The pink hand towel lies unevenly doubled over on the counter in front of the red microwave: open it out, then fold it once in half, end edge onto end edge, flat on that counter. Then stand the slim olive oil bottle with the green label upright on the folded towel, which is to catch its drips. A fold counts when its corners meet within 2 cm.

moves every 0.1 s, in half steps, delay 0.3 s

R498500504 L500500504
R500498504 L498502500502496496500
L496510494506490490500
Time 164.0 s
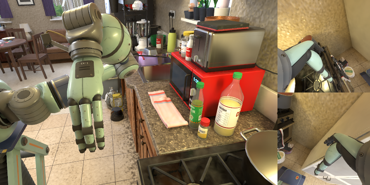C529 R364554297501600500517500401096t515488623i521606624m504606625r487607622e284512295 L470557323499600500482500598096t515512623i521394624m504394625r487393622e482556415

L494518486510484484500t500497501i500502501m500501500r500501500
L494522482512478482500t500492502i500504501m500502500r500502500e515458444
L494524480516476480500t500499500i500501500m500501500e507438442
L496526482516474478500t500501500i500501500m500502500r500502500e495422444
L496528484518474480500i500499500e481404446
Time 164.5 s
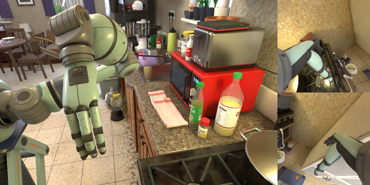C529 R364554297501600500517500401096t515488623i521606624m504606625r487607622e284512294 L469559321505600504476497597096t515511623i521395624m504394625r487393622e483553412

L494528486518474480500t500499500i500501500m500503500r500502500e469394443
L496528488518472482500m500502500
L498530492520472482500i500502500m500501500
L500528496520472484500t500497501i500502501m500501500r500502500
L500528500520472484500t500498500i500502500r500501500
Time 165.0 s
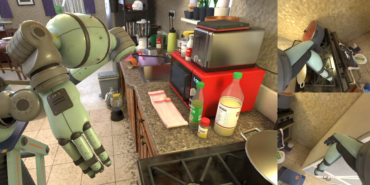C529 R364554297501600500517500401096t515488623i521606624m504606625r487607622e284512295 L468566315521594526450488586096t515508624i521398625m504397625r488397622e480535403

L504530504520472486500t500498500i500502500r500502500
L506530508520470486500t500494501i500503500m500501500r500503500
L506530514520470486500t500499500i500501500m500502500r500502500e478464406
L508532518520470488500t500498500i500501500m500501500r500503500
L510534524520470488500t500493501i500504501m500502500
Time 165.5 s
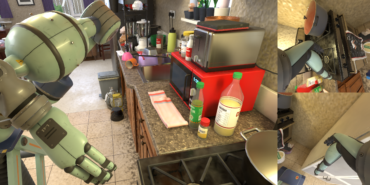C529 R364554296501600500517500401096t515488623i521606624m504606625r487607622e284512295 L468573314524585547430482569091t515505624i521401625m504399625r488399622e470515389

L511534530520468488500t500499500i500502500m500503500r500502500e489490418
L513534538518468488500t500500499i500502500m500505500r500503500e503506428
L517536544516468490500t500498500i500501500m500501500r500504500e505510436
L521536554516466490500t500486501i500507501m500504501r500504500
L523538560514466488500t500498500i500502500m500503500
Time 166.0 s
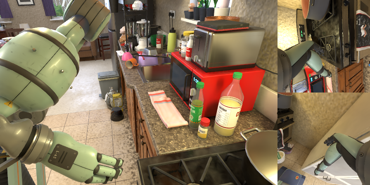C529 R364554296501600500517500401096t515488623i521606624m504606625r487607622e284512295 L470582319517572568412480543081t515499625i521405626m504401625r488403621e466509373

L525540568512466488500t500500499i500502499m500505500r500503500
L529540575510466488500i500500499m500504500r500503500
L534542585508466486500t500498500i500503500m500505500r500504500
L538544591504466484500t500497500i500502500m500501500r500505500
L538544597502468482500t500488500i500507500m500503500r500505500
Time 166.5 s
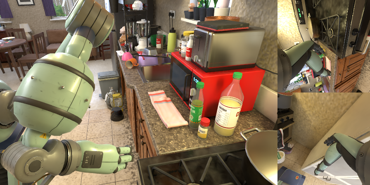C529 R364554296501600500517500401096t515488623i521606624m504606625r487607622e284512295 L475593334499560580401487508072t515496625i521409626m504408625r488408621e468512368

L540542599498470482500t500498500i500502500m500503500r500502500
L540540601496472480500t500498500i500504500m500505500r500504500
L542538601492474480500t499500500i500504500m500505500
L542536601490476480500t500497500m500505500r500505500
L542536601490476480500t500498500i500501500m500501500r500504500
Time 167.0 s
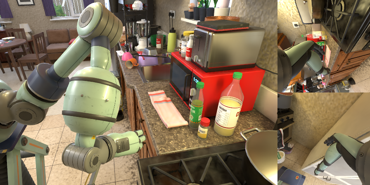C529 R364554296501600500517500401096t515488623i521606624m504606625r487607622e284512295 L484603355484559579402500481060t515488625i521414626m504412626r488414621e472516375

L540534603488476480500t501489499i500506500m500503500r500504500
L540532603486478480500t500500499i500502500r500501500
L538530605486478480500t500499500i500504500m500505500r500503500
L536530605484478482500t500499500m500501500r500504500
L536528607484476482500t500488499i500507499m500502499
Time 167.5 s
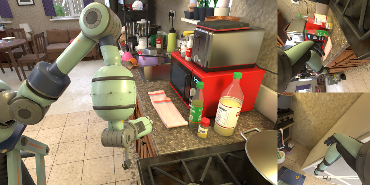C529 R364554296501600500517500401096t515488623i521606624m504606625r487607622e284512295 L494614381477568570411514457052t515485624i521419626m504418626r488420621e471515385

L534524609484476482500t500499500i500502500m500502500r500501500
L532522609484476484500t500501500m500501500r500501500
L528522611484476484500t500492499i500506500m500504500
L526522610484474484500t500501500i500501500m500502500
L524520610484472484500t500499500i500501500
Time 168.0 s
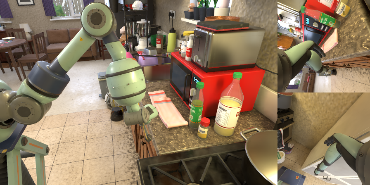C529 R364554296501600500517500401096t515488623i521606624m504606625r487607622e284512294 L504622408476580554425521437039t515478624i521426625m504422625r488424621e468515395

L524518612484472484500t500505501i500497500m500501500e499520540
L522516612484472486500e497522542
L520514614486470486500e499526542
L518514614486470486500
L518512614488470484500
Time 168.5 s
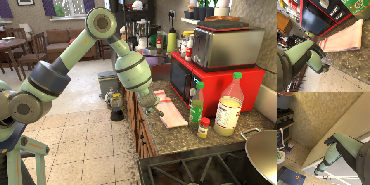C529 R364554296501600500517500401096t515488623i521606624m504606625r487607622e284512294 L511628440477591534449519416038t515479624i521426625m504425625r488425621e466518407

L516510612488468484500
L516510612488468484500
L516510614488468484500
L516508614490468484500e489554552
L516506614490466484500
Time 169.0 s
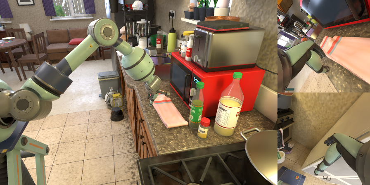C529 R364554296501600500517500401096t515488623i521606624m504606625r487607622e284512294 L516631468483597516477512403040t515480624i521426625m504426625r488425621e464527421

L514504606492468486500
L514502598494470486500
L513502582496476488500
L513502566498482490500
L509500544500488494500
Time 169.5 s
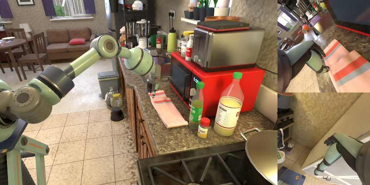C529 R364554297501600500517500401096t515488623i521606624m504606625r487607622e284512294 L518633494493600503505504400040t515480624i521426625m504426625r488425622e460545437

L508498524500494496500
hold
hold
hold
hold
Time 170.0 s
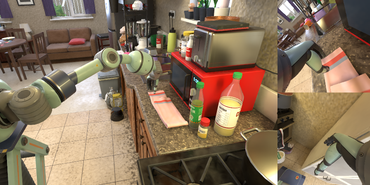C529 R364554297501600500517500401096t515488623i521606624m504606625r487607622e284512294 L520634508500600499520499402040t515480624i521426625m504426625r488425621e461560441

hold
L506500508
hold
hold
L504500506
hold
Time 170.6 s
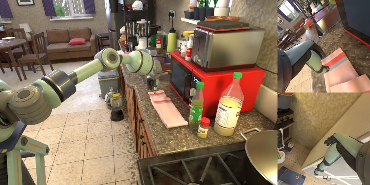C529 R364554297501600500517500401096t515488623i521606624m504606625r487607622e284512294 L520634508500600500520500402040t515480624i521426625m504426625r488425621e461560441

hold
L504504504
L504508502
L504512500e498484496
L506512500e498488498
L506510502
L504510502
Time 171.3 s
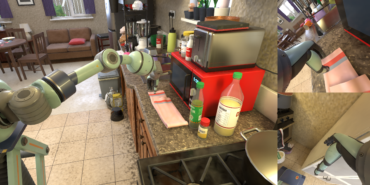C529 R364554296501600500517500401096t515488623i521606624m504606625r487607622e284512294 L520635508500600500520500402040t515480624i521426625m504426625r488425621e461561441

L504512502
L504512502
L504512502
L504512502
L504512504
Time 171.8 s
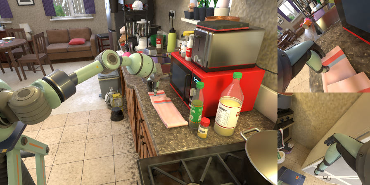C529 R364554296501600500517500401096t515488623i521606624m504606625r487607622e284512294 L520638507500600500520500402040t515480624i521426625m504426625r488425621e461563442

L504512504
R500500504 L504500504
hold
L504502506m499500500
hold
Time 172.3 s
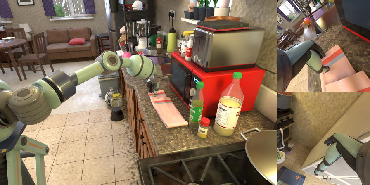C529 R364554296501600500517500401096t515488623i521606624m504606625r487607622e284512294 L520640507500600500520500402040t515480624i521426625m504426625r488425621e461564442

hold
hold
R500498504 L500502512500500498500i501500500m500499500
L492502526502500494500m501499500
L481502544502500492500
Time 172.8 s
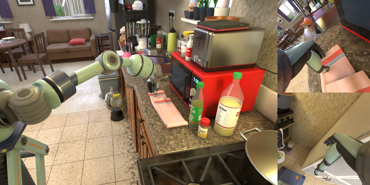C529 R364554296501600500517500401096t515488623i521606624m504606625r487607622e284512294 L520639507500600500520500402040t515480624i521426625m504426625r488425621e461564442

L475502556500500488500t499500500
L473504562500500486500m500500501
L473504566502500486500
L473504568502500486500
L473504568502502486500i499499501
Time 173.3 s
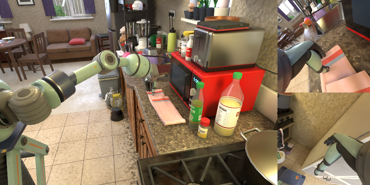C529 R364554296501600500517500401096t515488623i521606624m504606625r487607622e284512294 L518639512504600501520500402040t515481625i522426625m504426625r488425622e457564445

L475506566502502486500m499497501
L477506560502500488500m499496501
L481506554502500490500t500500499i500500499r499500500
L489508546502500492500m500495501
L495508534500500494500
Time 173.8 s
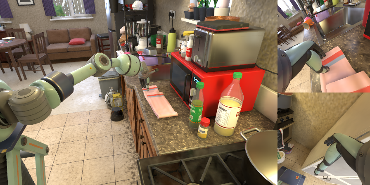C529 R364554296501600500517500401096t515488623i521606624m504606625r487607622e284512294 L508639529518598504519500402039t515481625i521425626m504428625r488425621e448570450

L502508520r500499501
Lt500500501m500495502r500498501
Lt500498500i500501500m500499501r500501501
L508508510t501493500i500504500m500501500r500504500
L508494506t501494499i500503500r500503500e512446492
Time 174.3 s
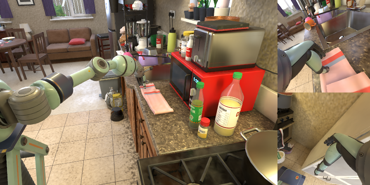C529 R364554296501600500517500401096t515488623i521606624m504606625r487607622e284512294 L504639537524597506520501402040t515481624i521426625m504426625r487427621e446574452

L508470496t500499500i500499500m500499500r500499500e514410488
L514454478498498506500t500506500i500495500m500496500r500494500e520396478
L529450453496498514500t499511501i500492501m500493501r500490500
L543466433494500522500t500505500i500497500m500498500r500496500
L549486427494502526500t500505500i500497500m500497500r500496500
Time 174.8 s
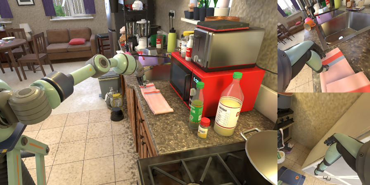C529 R364554297501600500517500401096t515488623i521606624m504606625r487607622e284513294 L505638536524597505519501402033t516476624i521429625m504427625r488429621e447569451

L547500435494502524500t500502500e541472467
L541502451496502520500t500505500i500495500m500495500r500495500e530488477
L527498470496500514500t500506500i500494500m500494500r500494500e520490482
hold
hold
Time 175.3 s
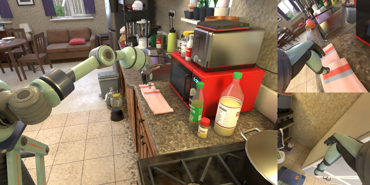C529 R364554296501600500517500401096t515488623i521606624m504606625r487607622e284512294 L513630518506600501519500402050t515485624i521421625m504421625r488420622e456558444

L504502506
hold
L508506506
L510514506500502500500
L512522504502502500500
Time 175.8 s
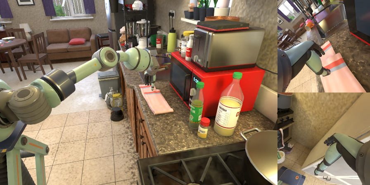C529 R364554296501600500517500401096t515488623i521606624m504606625r487607622e284512294 L516629514500600499519499402061t515491624i521415625m504415625r488414622e459560443

L514526504502502498500e502500498
L514524504e500502500
L510522506500502500500
L506516506
L504516506e498490498
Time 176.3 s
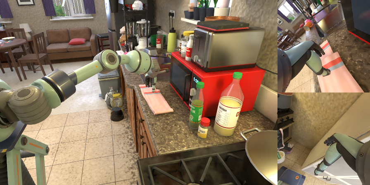C529 R364554296501600500517500401096t515488623i521606624m504606625r487607622e284512294 L517634513500600500519500402061t515491624i521415625m504415625r488414622e459563443

L506510506e496492500
hold
L504502506
hold
Lt500495500i500504500m500503500r500503500
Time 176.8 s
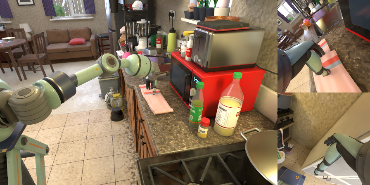C529 R364554296501600500517500401096t515488623i521606624m504606625r487607622e284512294 L518638514500600500518500402061t515491624i521415625m504415625r488414622e459568444

Lt500493500i500505500m500505500r500505500
Li500505500r500505500
Lt500495500i500505500m500505500r500505500
Lt500496500i500505500m500505500r500505500
Li500505500m500505500r500505500
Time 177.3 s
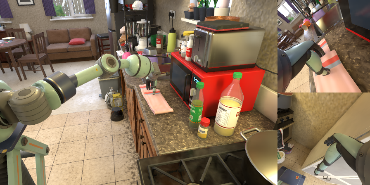C529 R364554296501600500517500401096t515488623i521606624m504606625r487607622e284513294 L518638513500600500518500402055t515488624i521418625m504418625r488417622e459568444

Lt500496500i500505500m500505500r500505500
Li500505500m500505500r500505500
Lt500496500i500505500m500505500r500505500
Lt500496500i500505500m500505500r500505500
Lt500496500i500505500m500505500r500505500
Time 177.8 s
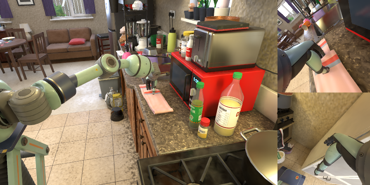C529 R364554296501600500517500401096t515488623i521606624m504606625r487607622e284513294 L518638514500600500518500402041t515482624i521426625m504425625r488425622e459568444

Lt500496500i500505500m500505500r500505500
Lt500496500i500505500m500505500r500505500
Lt500495500i500505500m500505500r500505500
Lt500495500i500505500m500505500r500505500
Lt500495500i500506500m500505500r500505500
